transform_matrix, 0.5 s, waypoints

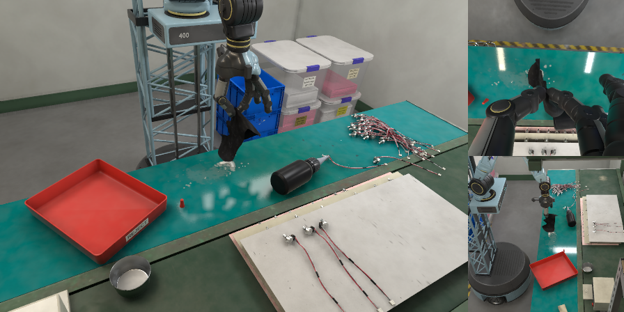R 512 -32 179, -1 2 -100, 0 100 2, 0, tips 0 -11 176, 30 94 176, 0 10 178, -30 94 176. Camera 1224 -439 633, -69 40 -61, 46 88 6
matrix: -1.000 0.002 -0.006 0.512 0.002 1.000 0.021 -0.032 0.006 0.021 -1.000 0.179; gripper: 0.000; thumb: 0.000 -0.011 0.176; index: 0.030 0.094 0.176; middle: 0.000 0.010 0.178; ring: -0.030 0.094 0.176

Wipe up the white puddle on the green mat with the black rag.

matrix: -1.000 0.004 -0.021 0.507 0.004 0.999 0.039 0.028 0.021 0.039 -0.999 0.155; thumb: 0.000 0.016 0.161; middle: 0.000 -0.032 0.152
